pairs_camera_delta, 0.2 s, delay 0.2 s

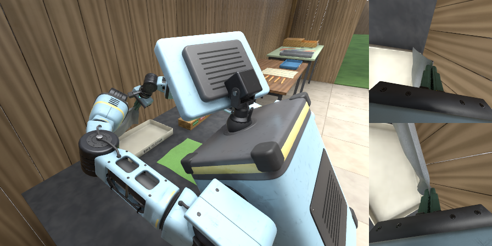R -272 -88 1044, -53 51 68, -67 -74 4, 2. L -383 8 889, -53 50 68, -67 -75 3, 3. Base. Camera 646, -3 -86 -51

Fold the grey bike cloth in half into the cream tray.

R: position x=+0 y=+0 z=+1 rotation rx=-0.1 ry=+0.2 rz=+0.1 grip=-2 | L: position x=-1 y=+1 z=-1 rotation rx=-0.2 ry=-0.2 rz=+0.0 grip=+1 | base forward=+41 left=+27 turn_left=-7.2
